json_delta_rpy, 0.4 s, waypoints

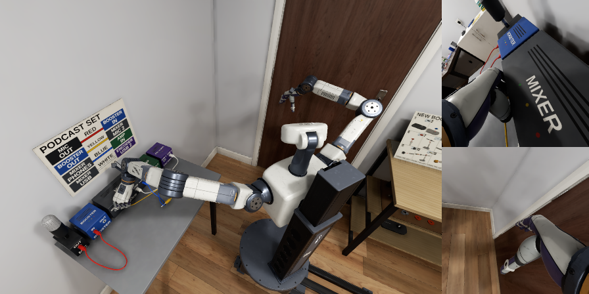R 515 -342 233, 0 0 -100, 100 0 0, 96, tips 15 -12 123, 21 106 124, 4 106 125, -13 107 122, -28 104 102. L 383 734 32, 0 -1 -100, 63 -78 1, 1, tips 15 -35 105, 19 -58 107, 7 -45 63, -10 -43 56, -22 -42 51. Base. Camera -331 564 939, 66 -33 -68, -45 -89 0

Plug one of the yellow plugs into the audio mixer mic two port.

{"right": {"position": {"x": 1.8, "y": 1.4, "z": -0.5}, "rotation": {"roll": -0.1, "pitch": 0.1, "yaw": 0.0}}, "left": {"position": {"x": -1.7, "y": -1.8, "z": -0.1}, "rotation": {"roll": -0.2, "pitch": 0.1, "yaw": -0.4}, "grip": 0.00, "thumb": {"thumb_x": 4.9, "thumb_y": -16.0, "thumb_z": -9.4}, "index": {"index_x": 3.3, "index_y": 17.2, "index_z": -10.7}, "middle": {"middle_x": 0.0, "middle_y": -0.1, "middle_z": 0.0}, "ring": {"ring_x": -0.1, "ring_y": -0.2, "ring_z": -0.1}, "little": {"little_x": 0.4, "little_y": 0.0, "little_z": -0.1}}, "base": {"forward": 0.2, "left": 0.2, "turn_left": 0.0}}
